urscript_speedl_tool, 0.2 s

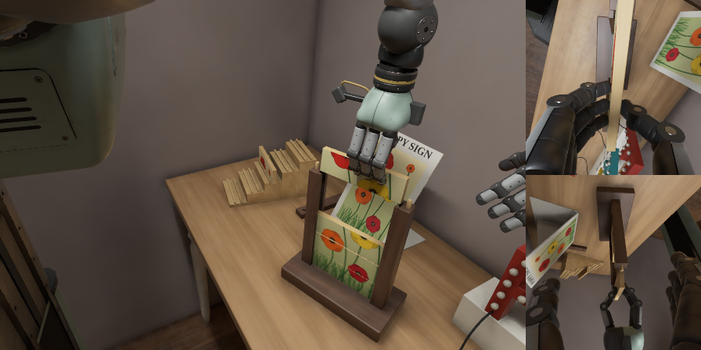R 352 269 413, -50 79 36, -58 0 -82, 126, tips 0 -75 145, 23 74 147, 0 74 147, -23 74 147. L 194 304 514, -2 100 2, 68 0 74, 7, tips 0 14 145, 23 -11 148, 0 -11 147, -23 -11 147. Base. Camera 1399, 0 53 85, 100 0 0

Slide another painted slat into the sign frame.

speedl(in_tool([0.000, 0.000, 0.000, 0.00, 0.00, 0.00]), a=5) # right
rq_move(0) # right
set_thumb([0.000, 0.000, 0.000]) # right
set_index([0.000, 0.000, 0.000]) # right
set_middle([0.000, 0.000, 0.000]) # right
set_ring([0.000, 0.000, 0.000]) # right
speedl(in_tool([0.002, 0.008, 0.023, 0.00, 0.00, 0.00]), a=5) # left
rq_move(255) # left
set_thumb([0.000, 0.000, 0.000]) # left
set_index([0.000, 0.000, 0.000]) # left
set_middle([0.000, 0.000, 0.000]) # left
set_ring([0.000, 0.000, 0.000]) # left
set_base([0.000, 0.000, 0.00])
